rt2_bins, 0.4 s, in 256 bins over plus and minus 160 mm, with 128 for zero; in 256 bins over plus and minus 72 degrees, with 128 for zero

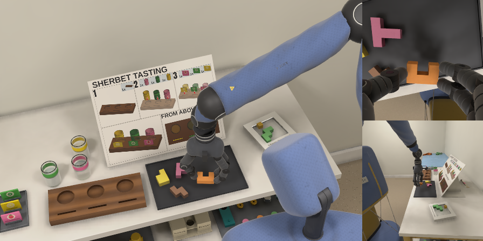R 483 220 69, 1 1 -100, -6 -100 -1, 49, tips 0 -36 177, 15 35 178, -15 35 178. Base. Camera -583 230 1389, 70 4 -71, 0 -100 -5

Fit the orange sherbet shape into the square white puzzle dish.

0 150 101 140 140 124 84 198 128 128 128 128 128 128 128 128 128 128 128 128
